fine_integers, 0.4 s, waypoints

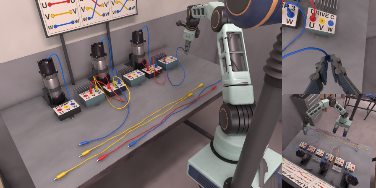R 610 -413 165, 31 -25 -92, 38 -85 36, 11. Base. Camera -204 596 715, 65 -51 -56, -63 -77 -4
60995,-41303,16490,27245,6249,3570,1063,0,0,0

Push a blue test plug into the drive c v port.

67579,-39857,17358,28396,1702,7431,0,-2,18,0
